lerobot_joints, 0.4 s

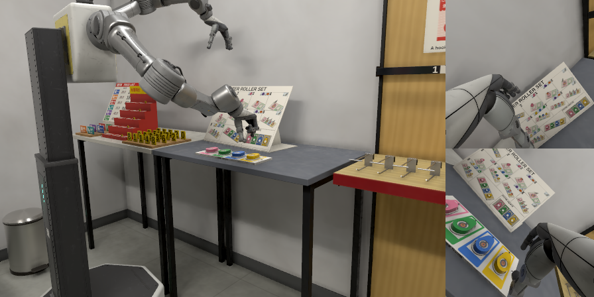R joints -2 63 -29 114 19 -34 35, 543 -411 949, 23 -4 -97, 92 32 21, 32, tips 14 17 123, 16 84 124, 7 47 80, -11 43 71. L joints 114 37 -89 78 -95 72 -112, 674 -41 1348, 0 0 -100, -100 0 0, 104, tips 9 10 133, 25 -112 135, 7 -113 135, -11 -113 131. Torso joints 893. Base. Camera -373 -1526 1196, 57 80 -19, 81 -58 -3
{"right_j1.pos": -2.3, "right_j2.pos": 62.8, "right_j3.pos": -29.1, "right_j4.pos": 114.5, "right_j5.pos": 18.8, "right_j6.pos": -33.7, "right_j7.pos": 34.6, "right_grip.pos": 31, "right_thumb_x.pos": 14.1, "right_thumb_y.pos": 17.4, "right_thumb_z.pos": 123.3, "right_index_x.pos": 16.4, "right_index_y.pos": 83.7, "right_index_z.pos": 124.3, "right_middle_x.pos": 6.9, "right_middle_y.pos": 47.2, "right_middle_z.pos": 80.4, "right_ring_x.pos": -10.7, "right_ring_y.pos": 43.4, "right_ring_z.pos": 71.0, "left_j1.pos": 114.3, "left_j2.pos": 36.9, "left_j3.pos": -89.2, "left_j4.pos": 78.0, "left_j5.pos": -94.8, "left_j6.pos": 71.8, "left_j7.pos": -112.1, "left_grip.pos": 100, "left_thumb_x.pos": 8.8, "left_thumb_y.pos": 9.9, "left_thumb_z.pos": 133.1, "left_index_x.pos": 24.9, "left_index_y.pos": -112.5, "left_index_z.pos": 134.8, "left_middle_x.pos": 6.5, "left_middle_y.pos": -112.5, "left_middle_z.pos": 135.3, "left_ring_x.pos": -11.4, "left_ring_y.pos": -113.3, "left_ring_z.pos": 131.3, "t1.pos": 893.0, "forward.pos": 0.0, "left.pos": 0.0, "turn_left.pos": 0.0}

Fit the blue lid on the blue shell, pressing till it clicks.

{"done": true}
